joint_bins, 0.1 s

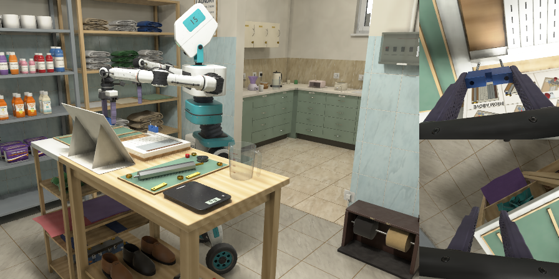R joints 101 76 -86 116 -81 102 -128, 378 -361 177, 0 -1 -100, 19 98 0, 38. L joints 99 10 -94 48 98 -93 64, 606 107 156, 1 0 -100, -44 90 -1, 75. Torso joints 405. Base. Camera 688 2078 572, -30 -92 -26, -95 31 1

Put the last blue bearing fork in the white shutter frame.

128 128 128 128 128 128 128 76 125 129 128 129 126 131 128 130 128 128 128 128
